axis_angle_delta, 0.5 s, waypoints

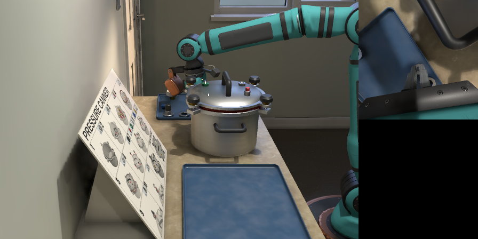R 619 -211 896, -16 7 -98, 42 91 0, 8. Camera 820 1115 1439, -9 -91 -40, -100 9 0

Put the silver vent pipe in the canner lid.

position: 0.1 0.8 10.7; rotation: 0.01 0.02 1.00 4.9; gripper: 0.0
